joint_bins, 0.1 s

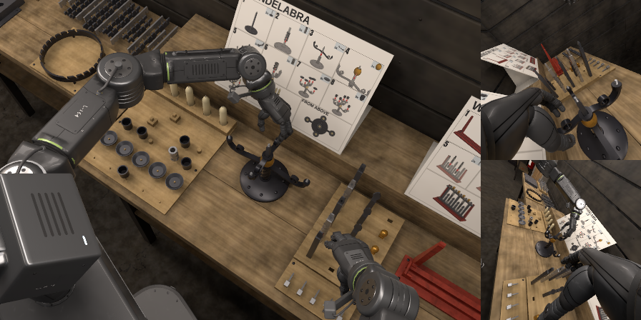R joints -41 117 44 110 129 -51 -34, 472 -227 324, 0 0 -100, 44 90 0, 81, tips 13 -10 103, 18 89 104, 3 89 105, -11 90 102, -24 88 86. L joints 85 33 -92 59 122 -64 -47, 616 143 185, -16 -6 -98, -38 92 1, 39, tips 12 -14 104, 19 -67 106, 5 -65 105, -9 -35 51, -18 -34 46. Torso joints 786. Base. Camera 188 -290 1190, 28 37 -89, 80 -59 1

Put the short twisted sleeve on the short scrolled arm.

128 128 128 128 128 128 128 255 128 128 128 128 128 128 128 128 128 128 128 128 128 128 128 132 144 122 151 116 141 151 139 128 129 128 128 128 128 128 127 128 128 128 129 129 128 130 128 128 128 128
